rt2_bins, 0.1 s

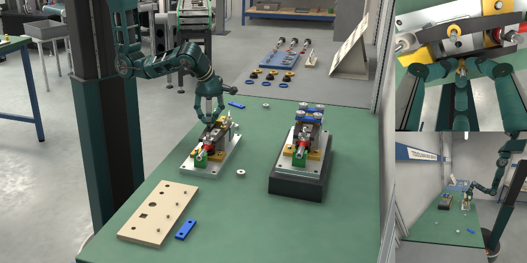R 357 120 114, 3 -4 -100, -23 -97 3, 11, tips 0 -13 152, 13 7 152, -12 7 152. Base. Camera 1330 -767 699, -68 59 -43, 66 75 -2

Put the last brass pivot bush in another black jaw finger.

0 128 128 128 128 128 128 255 129 128 128 128 128 128 128 128 128 128 128 128
